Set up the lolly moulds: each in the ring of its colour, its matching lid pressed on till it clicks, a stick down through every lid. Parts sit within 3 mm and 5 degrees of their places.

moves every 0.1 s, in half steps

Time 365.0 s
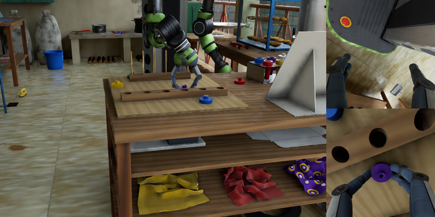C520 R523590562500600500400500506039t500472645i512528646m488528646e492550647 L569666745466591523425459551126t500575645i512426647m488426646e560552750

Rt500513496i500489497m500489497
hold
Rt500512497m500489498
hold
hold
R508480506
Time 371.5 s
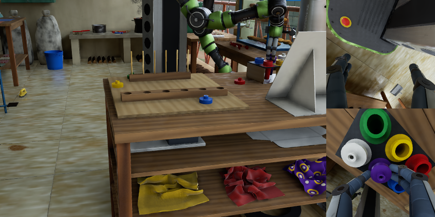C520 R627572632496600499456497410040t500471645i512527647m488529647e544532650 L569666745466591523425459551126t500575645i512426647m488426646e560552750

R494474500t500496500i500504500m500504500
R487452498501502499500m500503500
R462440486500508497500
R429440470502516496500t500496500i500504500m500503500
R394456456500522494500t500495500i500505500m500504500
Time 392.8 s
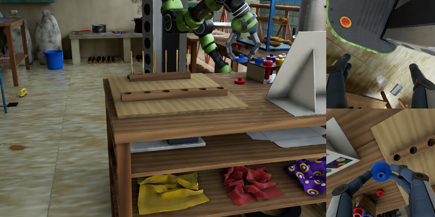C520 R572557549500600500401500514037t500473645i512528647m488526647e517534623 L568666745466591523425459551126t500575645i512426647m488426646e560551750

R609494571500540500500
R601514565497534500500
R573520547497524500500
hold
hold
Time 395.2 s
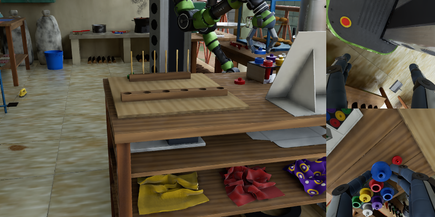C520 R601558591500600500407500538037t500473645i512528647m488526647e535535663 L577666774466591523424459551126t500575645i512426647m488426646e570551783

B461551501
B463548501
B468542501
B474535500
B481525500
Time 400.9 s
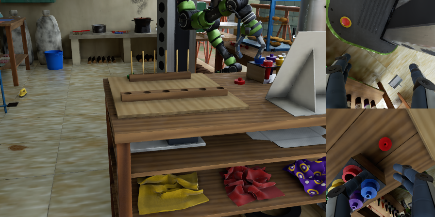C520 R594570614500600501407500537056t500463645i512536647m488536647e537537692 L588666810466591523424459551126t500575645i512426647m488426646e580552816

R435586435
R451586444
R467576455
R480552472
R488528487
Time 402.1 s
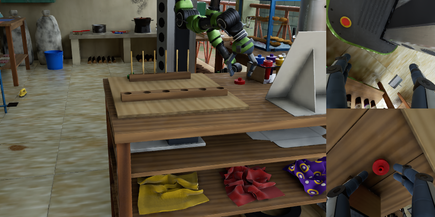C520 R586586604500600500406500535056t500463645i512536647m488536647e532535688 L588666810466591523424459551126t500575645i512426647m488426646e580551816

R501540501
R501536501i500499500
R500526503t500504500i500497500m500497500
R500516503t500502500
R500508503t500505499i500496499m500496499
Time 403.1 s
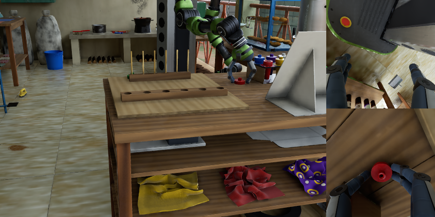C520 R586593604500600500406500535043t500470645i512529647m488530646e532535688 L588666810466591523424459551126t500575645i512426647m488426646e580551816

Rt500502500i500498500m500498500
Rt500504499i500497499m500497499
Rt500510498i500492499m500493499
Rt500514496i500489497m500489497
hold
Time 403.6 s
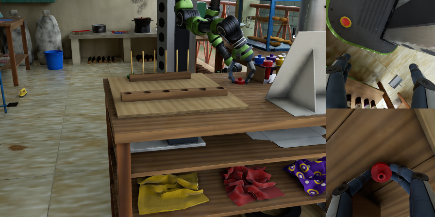C520 R586593604500600500406500535039t500472645i512528647m488528646e532535688 L588666810466591523424459551126t500575645i512426647m488426646e580551816

Ri500489498
Rm500489498
hold
hold
R503480503
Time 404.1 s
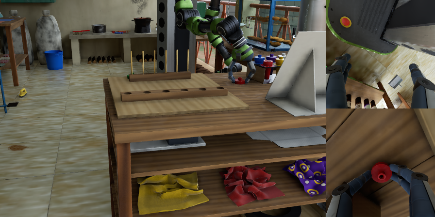C520 R586593604500600500406500535038t500473645i512527647m488528647e532535688 L588666810466591523424459551126t500575645i512426647m488426646e580551816

R507458505
R519432509500498500500
R535414514499494501500
R552400518499490501500
R566390521497488503500
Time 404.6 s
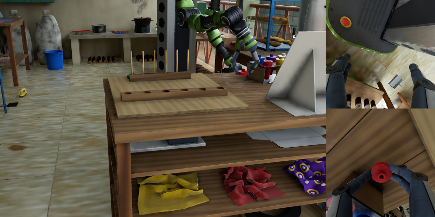C520 R590581605500600499405500532038t500473645i512527647m488528647e535534688 L588666810466591523424459551126t500575645i512426647m488426646e580551816

R574386522499488501500
R578388523500488500500
R587394524
R592408524501494499500
R591442522
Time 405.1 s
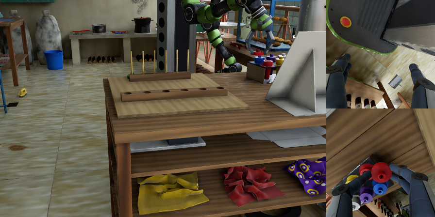C520 R606561609499600499403500526038t500473645i512527647m488528647e544528684 L588666810466591523424459551126t500575645i512426647m488426646e580552816

R581476520503498500500
R556498517
R529502508501500499500
hold
R501498501
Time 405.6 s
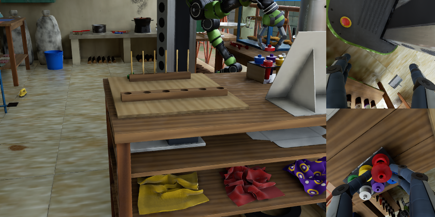C520 R617558611500600500403500525038t500473645i512527647m488528647e550523683 L589666810466591523424459551126t500575645i512426647m488426646e580551816

hold
hold
hold
R497518497507500499500
R498540491514500498500
R496558490521500497500
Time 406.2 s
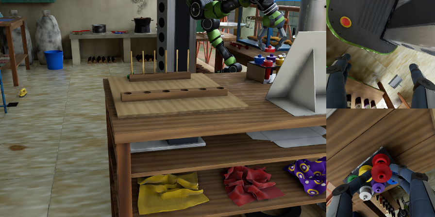C520 R617560611500600503403499525038t500473645i512527647m488528647e550522682 L588666810466591523424459551126t500575645i512426647m488426646e580551816

R496562490523500495500
R496550496517500495500
R499532499
R498518507501500499500
R502508514494500500500
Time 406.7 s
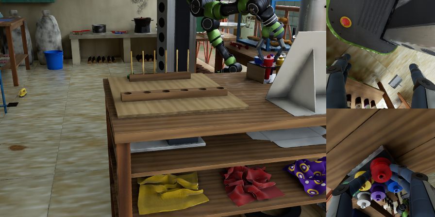C520 R617569610503599513403499525038t500473645i512527647m488528647e550519678 L588666810466591523424459551126t500575645i512426647m488426646e580551816

R502504514483500505500
R502504511473500506500
R500506506476500506500
R500510503
R497510500
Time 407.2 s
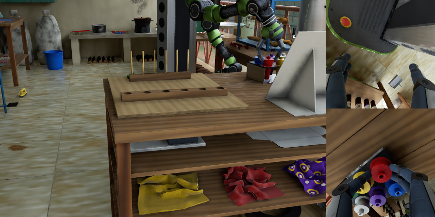C520 R617571611500600502403499525038t500473645i512527647m488528647e549525684 L588666810466591523424459551126t500575645i512426647m488426646e580551816

R499512499
R499508501
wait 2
Rt500506499i500494499m500494499
R499500501t500501500i500499500m500499500
R499498501t500499500i500502500m500502500
R499490501t500498500i500503500m500503500
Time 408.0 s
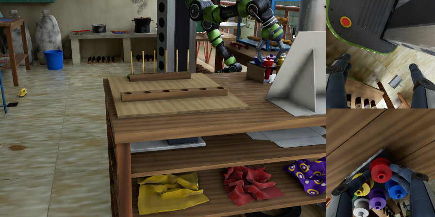C520 R617572611499600500403499525040t500472645i512528647m488529647e549525684 L588666810466591523424459551126t500575645i512426647m488426646e580552816

R497474500499498501500t500496500i500504500m500504500
R489454497497494506500
R464442481488482514500i500503500
R435440462479470525500t500496500i500504500m500503500
R408446444473462530500t500495500i500505500m500504500
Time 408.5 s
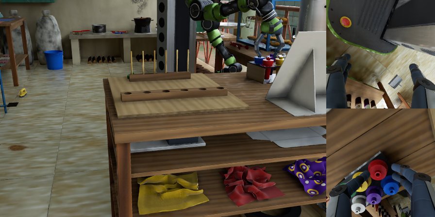C520 R615566610495600497402496520048t500468645i512532647m488533647e549524683 L589666810466591523424459551126t500575645i512426647m488426646e580551816

R393450430470458533500
R384454424470458533500i500502500
R380454423470458533500
R379454424470458530500
R376454427472458531500
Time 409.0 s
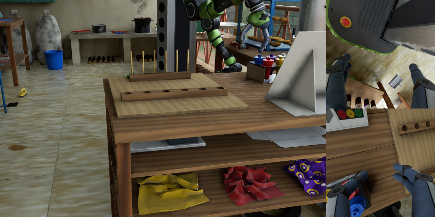C520 R591555594478593471403475493056t500463645i512536647m488536647e544524680 L588666810466591523424459551126t500575645i512426647m488426646e580551816

R374456431472456531500t500499501
R374456434473456533500
R371456436476454533500
R370454441477454534500
R365454445479452536500
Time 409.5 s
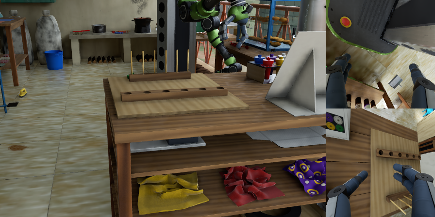C520 R566547580472580448417452472057t500462646i512536647m488536647e535526677 L588666810466591523424459551126t500575645i512426647m488426646e580551816

R363456452480450537500
R360456460481446539500
R357458468484444539500
R352460478487440542500
R350464488488438543500
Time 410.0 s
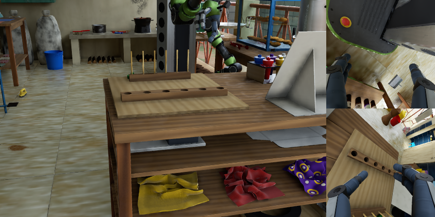C520 R541539571475567430442432455057t500462646i512536647m488536647e524529677 L588666810466591523424459551126t500575645i512426647m488426646e580551816

R350464494488434546500
R353462496487432548500
R355466505486432550500
R359472515488432552500
R366482531495432554500
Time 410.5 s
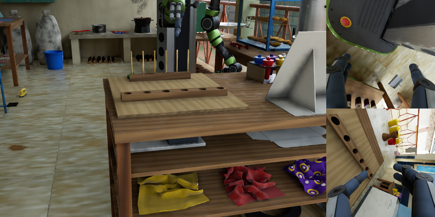C520 R510532570493554416494416446057t500462646i512536647m488536647e511533680 L588666810466591523424459551126t500575645i512426647m488426646e580551816

R372492544501432554500
R377506558508432556500
R381518571513432556500
R387530584522434553500
R394540592528436551500
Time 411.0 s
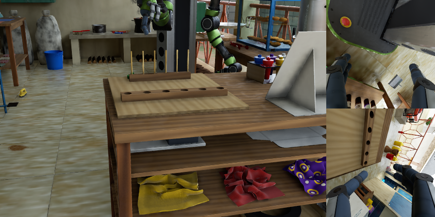C520 R486533580511559420547426453057t500462646i512536647m488536647e500537686 L588666810466591523424459551126t500575645i512426647m488426646e580552816

R404550599533438548500
R411560604538440544500
R420566608545442540500
R430574610549446536500
R441578611555446531500
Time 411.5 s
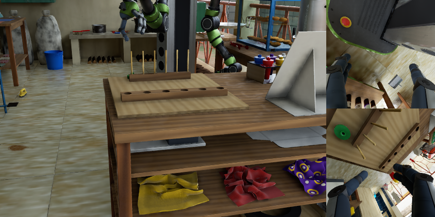C520 R469545601519581444582456464057t500462646i512536647m488536647e494541693 L588666810466591523424459551126t500575645i512426647m488426646e580552816

R453588608558448528500
R466596596561448525500
R480606576558446525500
R496614537551444529500
R509620498540442534500
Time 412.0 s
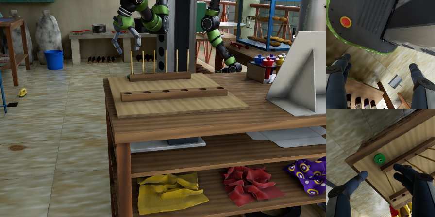C520 R462565618516598486597482486057t500462646i512536647m488536647e495543698 L588666810466591523424459551126t500575645i512426647m488426646e580552816

R523610468525448534500
R530592459513456529500
R527560467503472519500
hold
hold
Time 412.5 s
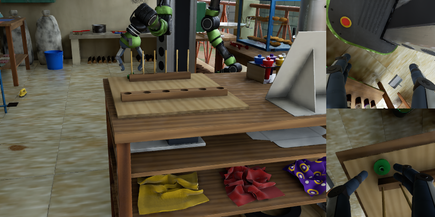C520 R466582613501600501599499511057t500462646i512536647m488536647e500544697 L588666810466591523424459551126t500575645i512426647m488426646e580552816

hold
R503498500
hold
hold
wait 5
R500498503
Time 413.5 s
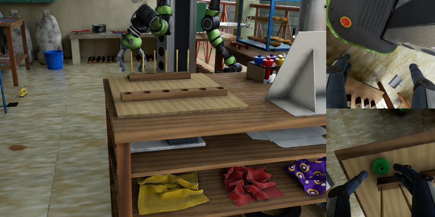C520 R467583612500600500599500512057t500462646i512536647m488536647e500544697 L588666810466591523424459551126t500575645i512426647m488426646e580552816

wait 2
R498514504
R498530507
R498540507
R498536504t500503500i500497500m500497500
R498526504t500504499
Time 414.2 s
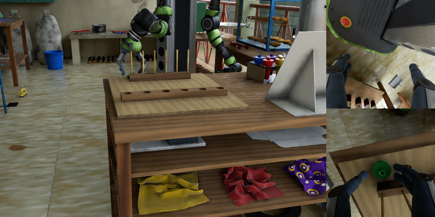C520 R466588613500600500599500512056t500463646i512536647m488536647e500545699 L588666810466591523424459551126t500575645i512426647m488426646e580552816

R500516503t500503500
Rt500505499i500496499m500496499
Rt500500501i500499500m500499500
Rt500499500
Rt500504500i500496500m500497500
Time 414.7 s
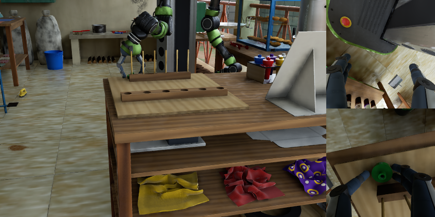C520 R466590613500600500599500512050t500466646i512533647m488533646e500545699 L588666810466591523424459551126t500575645i512426647m488426646e580552816

R500498503t500506500i500489500m500489500
Rt500502500i500499500m500499500
Rt500505499i500497500m500497500
Rt500510497i500495498m500495498
Rt500514496i500490497m500490497
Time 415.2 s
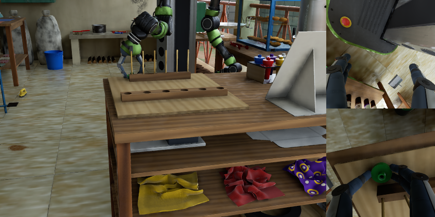C520 R466590613500600500599500512039t500472645i512527646m488529646e500545699 L588666810466591523424459551126t500575645i512426647m488426646e580552816

hold
Rt500512497i500490498m500489498
hold
hold
hold
R487484504501502499500
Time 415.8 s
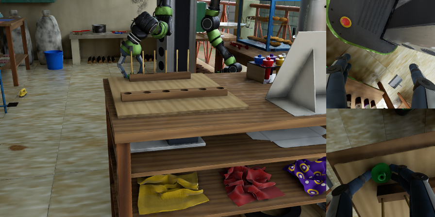C520 R466590613500600500599500512038t500473645i512527646m488528646e500545699 L588666810466591523424459551126t500575645i512426647m488426646e580552816

R467470506503508500500
R435456508504516496500
R406446507505528493500
R390432495498544486500
R391420478490558480500
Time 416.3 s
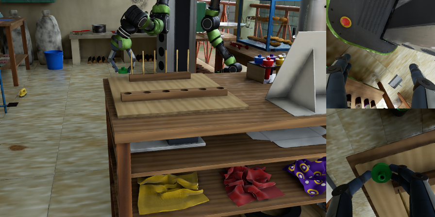C520 R454583613504600501600496499038t500473645i512527646m488528646e494541694 L588666810466591523424459551126t500575645i512426647m488426646e580552816

R421412450480568475500
R461412425471572475500
R508416403466574474500
R543422387461574476500
R572426380461572476500
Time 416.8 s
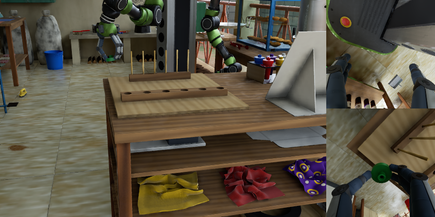C520 R446568601516597481589478460038t500473645i512527646m488528646e485530680 L588666810466591523424459551126t500575645i512426647m488426646e580552816

R592430378463572477500
R607434383464570476500
R620438388467570476500
R629442395470568476500
R639446403471568478500
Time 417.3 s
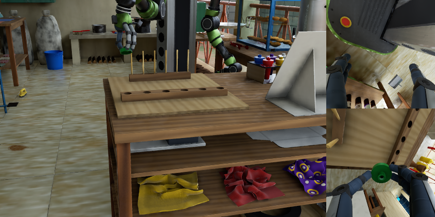C520 R465556576513586451557453433038t500473645i512527646m488528646e491522671 L588666810466591523424459551126t500575645i512426647m488426646e580552816

R648450413476568476500
R657456426477568475500
R664460442483568475500
R672466459487568474500
R676472479493568474500
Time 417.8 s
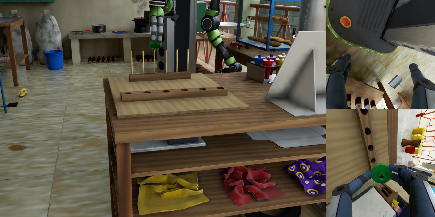C520 R497546558498576435510436424038t500473645i512526646m488528646e505517664 L588666810466591523424459551126t500575645i512426647m488426646e580552816

R680480498498568474500
R680488516502568476500
R680492533507566478500
R676498547508564479500
R674498557509564481500
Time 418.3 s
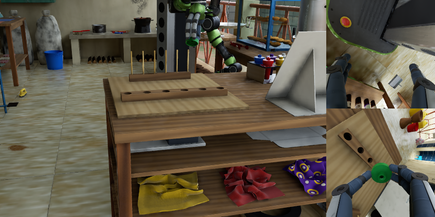C520 R532544560481578441467438429038t500473645i512526646m488528646e522513663 L588666810466591523424459551126t500575645i512426647m488426646e580551816

R670500564509562481500
R667502572511560482500
R662508582511558482500
R659508588512558484500
R654510594514558482500
